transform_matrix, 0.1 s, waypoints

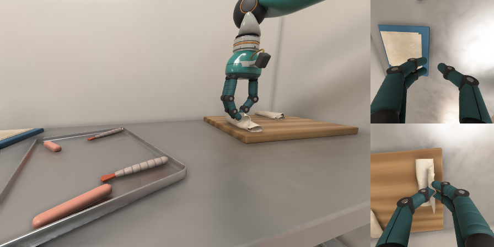R 502 -280 907, 0 3 -100, 12 99 3, 0, tips 0 -4 147, 12 7 148, -12 8 147. L 507 311 935, 21 -1 -98, -98 1 -21, 21, tips 0 20 145, 12 -19 147, -12 -18 147. Base. Head -18 12. Camera 184 -29 960, 93 -30 -21, -31 -95 0
right matrix: -0.993 0.119 0.004 0.502 0.119 0.992 0.032 -0.280 0.000 0.032 -0.999 0.907; gripper: 0.000; thumb: 0.000 -0.004 0.147; index: 0.012 0.007 0.148; middle: -0.012 0.008 0.147
left matrix: -0.014 -0.978 0.208 0.507 -1.000 0.013 -0.005 0.311 0.003 -0.208 -0.978 0.935; gripper: 0.021; thumb: 0.000 0.020 0.145; index: 0.012 -0.019 0.147; middle: -0.012 -0.018 0.147
base: 0.000 0.000 0.000
head: -0.313 0.209

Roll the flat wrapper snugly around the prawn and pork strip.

right matrix: -0.994 0.107 0.018 0.502 0.108 0.981 0.160 -0.290 0.000 0.161 -0.987 0.908; gripper: 0.001; thumb: 0.000 0.004 0.143; index: 0.012 0.000 0.145; middle: -0.012 0.001 0.145
left matrix: -0.014 -0.978 0.208 0.507 -1.000 0.013 -0.005 0.311 0.002 -0.208 -0.978 0.935; thumb: 0.000 0.019 0.146
